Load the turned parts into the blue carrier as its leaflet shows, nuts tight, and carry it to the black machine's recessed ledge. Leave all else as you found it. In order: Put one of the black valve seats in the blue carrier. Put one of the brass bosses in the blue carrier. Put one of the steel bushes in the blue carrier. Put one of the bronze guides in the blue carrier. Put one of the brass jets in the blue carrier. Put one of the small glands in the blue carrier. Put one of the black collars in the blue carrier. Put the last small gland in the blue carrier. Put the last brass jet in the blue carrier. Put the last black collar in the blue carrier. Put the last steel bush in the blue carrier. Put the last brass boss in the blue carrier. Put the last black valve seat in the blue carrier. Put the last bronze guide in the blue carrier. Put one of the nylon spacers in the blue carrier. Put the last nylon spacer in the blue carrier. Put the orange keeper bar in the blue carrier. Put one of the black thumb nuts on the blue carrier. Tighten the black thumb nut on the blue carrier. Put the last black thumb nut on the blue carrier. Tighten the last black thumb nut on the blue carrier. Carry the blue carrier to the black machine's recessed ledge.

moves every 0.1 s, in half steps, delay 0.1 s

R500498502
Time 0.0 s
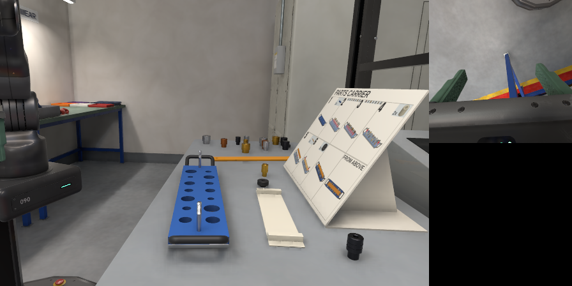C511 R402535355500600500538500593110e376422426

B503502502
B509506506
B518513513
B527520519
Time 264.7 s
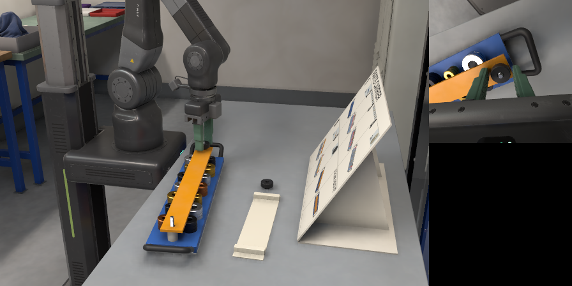C523 R491634557499600501546500589038e457498594

R500500500500390500500
R500500500500390500500
R498500501502392499500
R501498502502392499500
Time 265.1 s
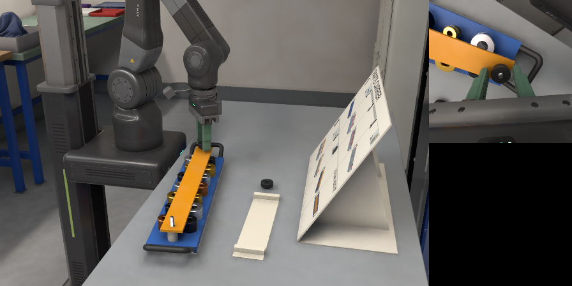C523 R491634557499600500458500591038e457498594

R500498500499390498500
R500500500499390498500
R498500501500392500500
R500500500500392500500
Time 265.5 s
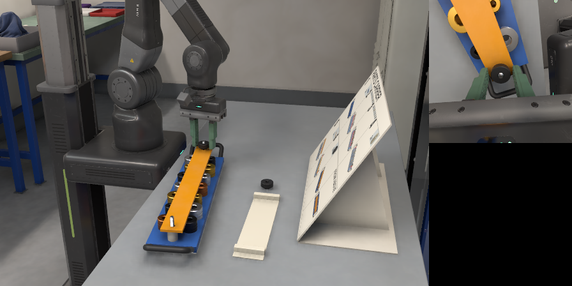C523 R491634557500600500405500531038e457498594

R500500500500390500500
R500500500500390500500
R499498503500398500500
R499498503502436499500
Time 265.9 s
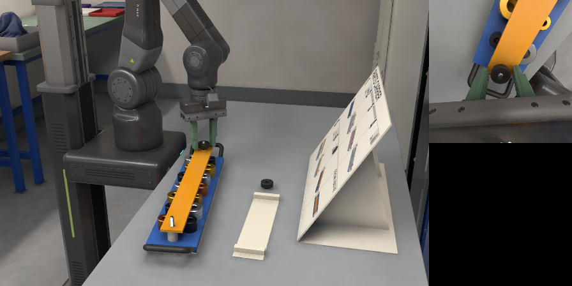C523 R491634557500600500408500462038e457498594

R500500500
R500500500500498500500
R500500500
hold
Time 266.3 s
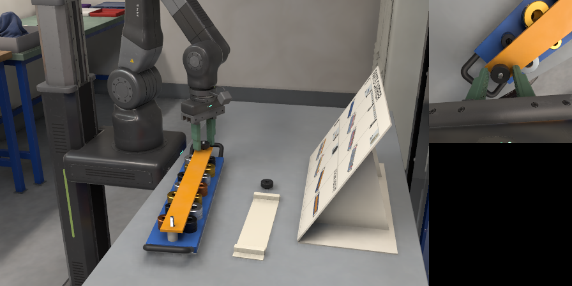C523 R491634557500600501429500430038e457498594

R500500500500500500462
hold
hold
hold
hold
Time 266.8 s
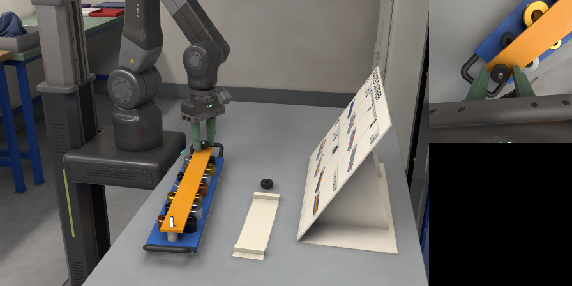C523 R491634557500600501429500430033e457498594

hold
R500500500500508500500
R500500500500544500500
R500500500500584500500
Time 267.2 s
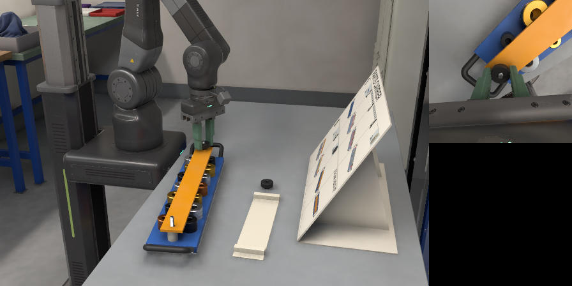C523 R491634557500600501425500434028e457498594

R500500500498604501500
R500500500498608501500
R500500500498608501500
R500500500501608502500
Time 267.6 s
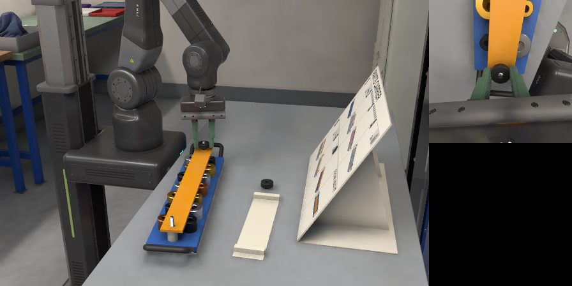C523 R491634557500600500400500505028e457498594

R500500500501608502500
R500500500499608503500
R500500500499608503500
R500500500501608502500
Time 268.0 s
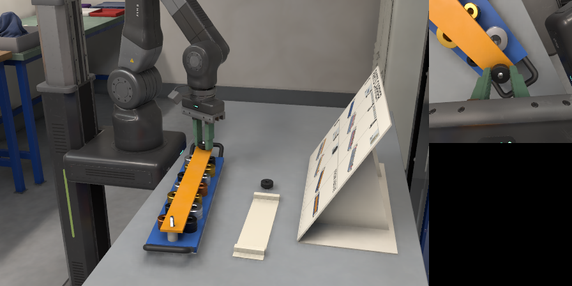C523 R491634557500600500434500575028e457498594

R500500500500608500500
R500500500500608500500
R500500500500608500500
R500500500500608500500
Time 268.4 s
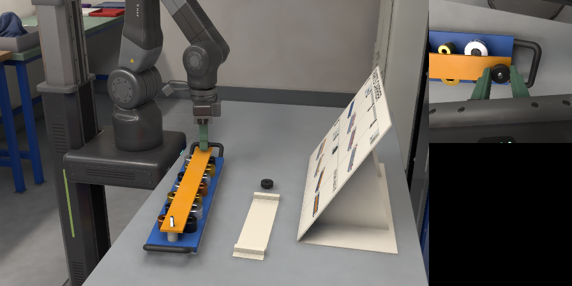C523 R491634557500600500509500600028e457498594

R500500500501608502500
R500500500501608502500
R500500500500610500500
R500500500498606501500
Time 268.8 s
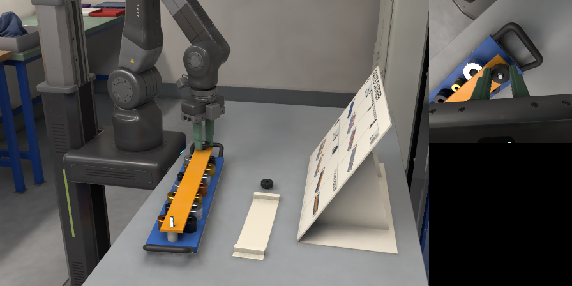C523 R491634557499600501577500564028e457498594

R498500501500582500500
R499500503500556500500
R500500500500544500500
R500500500500540500500
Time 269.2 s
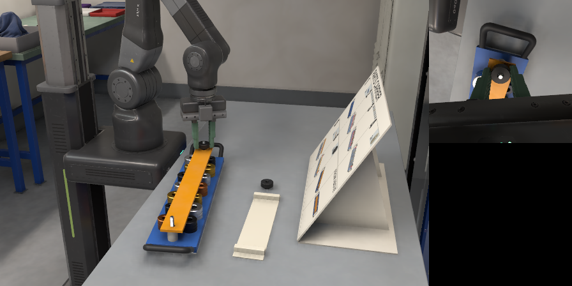C523 R491634557500600501599500517029e457498594

R500500500500538500500
R500500500498538501500
R500500500498536501500
R501500502500536500500
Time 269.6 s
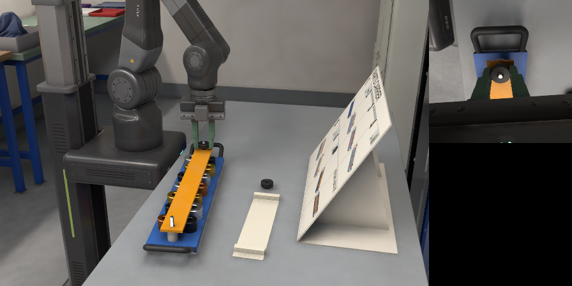C523 R491634557499600500599501489028e457498594

R501500502500538500500
R500500500500540500500
R500500500500540500500
R500500500500538500500
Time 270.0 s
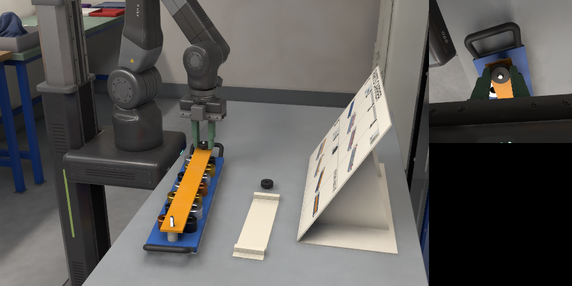C523 R491634557500600500593500464029e457498594

R500500500500526500500
hold
hold
R500500500500502500515
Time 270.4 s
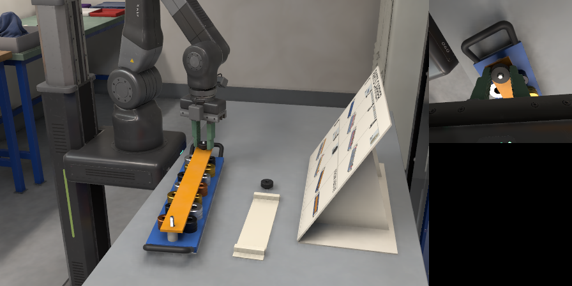C523 R491634557500600501588500452029e457498594

R500500500500502500511
hold
hold
R500496500
R500476500
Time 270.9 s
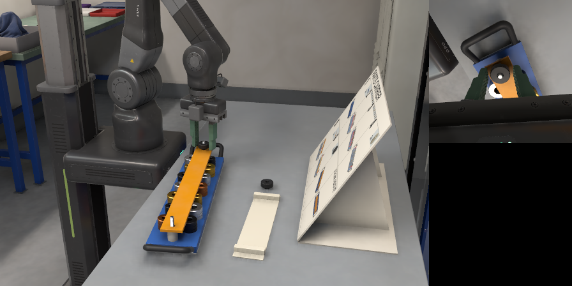C523 R491634557500600501587500451040e457498594

R505454496500498500500
R522442484500486500500
R540446469500474500500
R557468455500468500500
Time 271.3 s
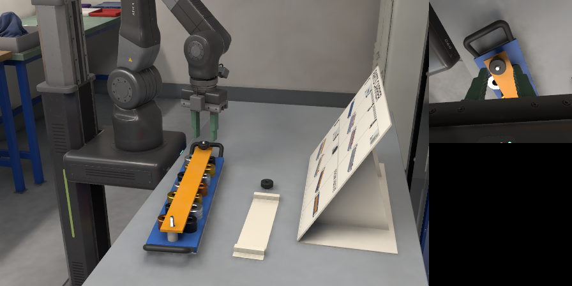C523 R493626556500600501589500455040e451497597

R567490448500464500500
R572500444500462500500
R570500445498464501500
R568500445498464501500
